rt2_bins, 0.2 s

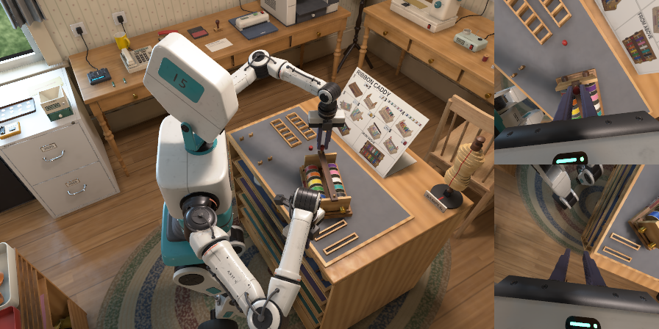R 340 -271 193, 0 0 -100, 79 61 0, 32. L 520 175 174, 0 0 -100, 99 -15 0, 18. Base. Camera 174 -797 1212, 3 66 -75, 99 -11 -6

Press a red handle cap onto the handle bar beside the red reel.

0 128 128 128 128 128 128 191 127 129 126 130 128 117 255 128 128 128
